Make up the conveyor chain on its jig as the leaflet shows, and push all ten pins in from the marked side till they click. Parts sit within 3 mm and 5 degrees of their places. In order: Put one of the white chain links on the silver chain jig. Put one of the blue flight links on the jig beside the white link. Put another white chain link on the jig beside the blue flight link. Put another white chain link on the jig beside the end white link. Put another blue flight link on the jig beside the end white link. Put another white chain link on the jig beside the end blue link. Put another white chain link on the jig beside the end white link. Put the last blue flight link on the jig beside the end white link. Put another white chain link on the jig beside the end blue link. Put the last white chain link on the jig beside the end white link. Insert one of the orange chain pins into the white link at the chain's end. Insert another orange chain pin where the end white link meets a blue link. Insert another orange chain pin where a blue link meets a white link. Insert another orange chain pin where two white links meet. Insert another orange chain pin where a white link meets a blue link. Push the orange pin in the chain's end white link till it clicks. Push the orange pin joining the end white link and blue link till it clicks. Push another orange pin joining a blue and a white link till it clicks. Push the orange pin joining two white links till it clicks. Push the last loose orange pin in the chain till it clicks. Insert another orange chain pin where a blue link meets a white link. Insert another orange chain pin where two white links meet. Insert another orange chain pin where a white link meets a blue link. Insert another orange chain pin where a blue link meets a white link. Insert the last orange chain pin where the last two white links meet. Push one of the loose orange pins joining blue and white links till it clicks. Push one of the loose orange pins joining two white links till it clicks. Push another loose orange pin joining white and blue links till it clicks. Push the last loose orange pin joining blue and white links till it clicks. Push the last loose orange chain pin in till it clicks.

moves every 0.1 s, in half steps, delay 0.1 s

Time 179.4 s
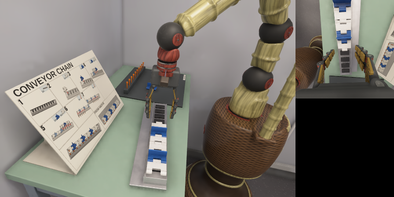C531 R519594388499600499401499510076e605478428

R502494585501502498500
R504502607501504498500
R505500620500504500500
R509500629
R510498632502504501500
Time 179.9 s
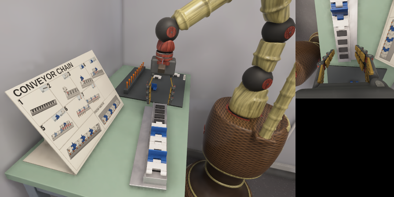C531 R520594412500600498401500513076e609476435

R508500631
R509502629503504499500
R508502631
R507502632503504499500
R507502632
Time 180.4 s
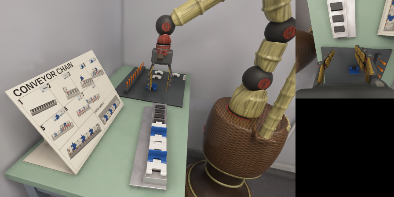C531 R521595445500600498401500515076e613475444

R508502631503504502500
R508500631503504502500
R508500631503504499500
R507502632503504499500
R507502632
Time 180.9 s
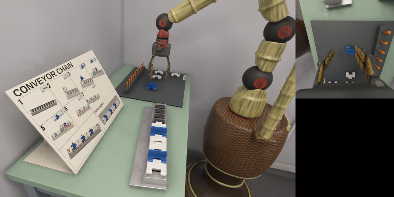C531 R523596479500600497402500519076e611476452

R508500631504504500500
R508500631
R508502623503504499500
R507502614
R506506595
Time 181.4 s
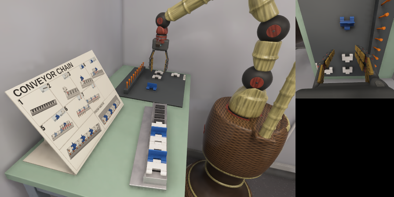C531 R524597511500600498403500522076e605479464

R504510575503502502500
R501518549
R501522529
R500520512503500499500
R501512503
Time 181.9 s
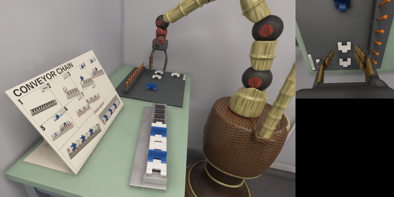C531 R525602526499600498403500523076e601483472

R501504498
hold
hold
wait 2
R499498497
R500498496
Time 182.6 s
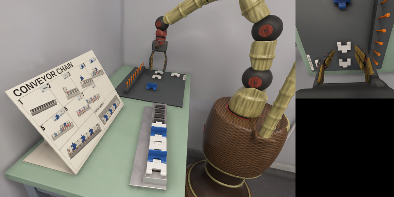C531 R525603526499600499403500523076e600483473

hold
hold
hold
R503506499
R503518499
R504536500
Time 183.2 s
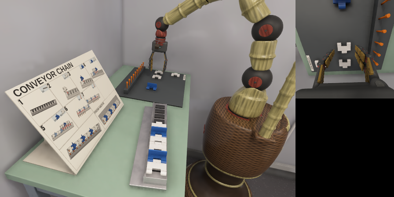C531 R525605526499600499403500523076e600484473

R504546500500500500468
R505542499
R504528498
hold
R502500497
